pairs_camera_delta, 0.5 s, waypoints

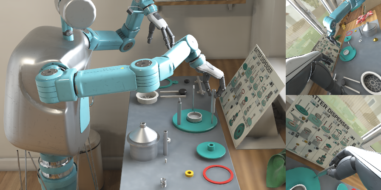R 276 -7 1576, 5 90 43, 96 8 -28, 8, tips 16 36 124, 21 61 125, 4 58 125. L 73 -229 1785, 3 90 44, -75 -27 61, 96, tips 15 12 123, 21 -106 124, 4 -106 125. Base. Camera 865, -3 -89 -45

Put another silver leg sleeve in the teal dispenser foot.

R: position x=+1 y=+48 z=+23 rotation rx=+0.0 ry=+0.1 rz=+0.0 grip=-8 thumb thumb_x=+0 thumb_y=+3 thumb_z=-1 index index_x=+0 index_y=-3 index_z=-1 middle middle_x=+0 middle_y=-2 middle_z=-1 | L: position x=+0 y=+0 z=+0 | base forward=+0 left=+0 turn_left=+0.0
